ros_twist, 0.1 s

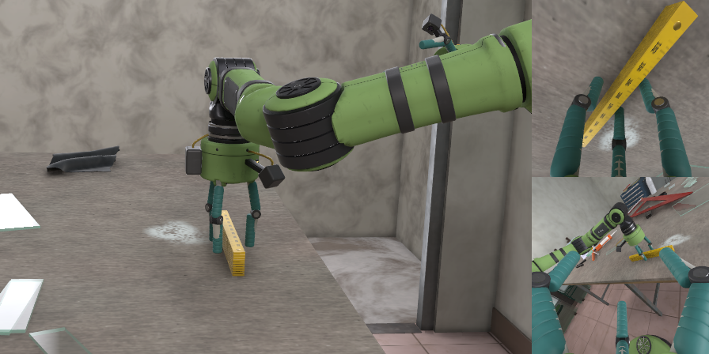R 443 -113 249, 27 96 -7, 96 -28 -8, 102. L 548 211 23, 0 0 -100, -26 97 0, 52. Camera -224 1176 381, 58 -79 -21, -80 -60 4

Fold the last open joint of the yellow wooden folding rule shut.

right_twist: {linear: {x: 0.000, y: 0.000, z: 0.000}, angular: {x: 0.00, y: 0.00, z: 0.00}}
right_gripper: {position: 0.102}
left_twist: {linear: {x: 0.009, y: 0.001, z: 0.119}, angular: {x: -0.28, y: -0.57, z: 0.00}}
left_gripper: {position: 0.052}
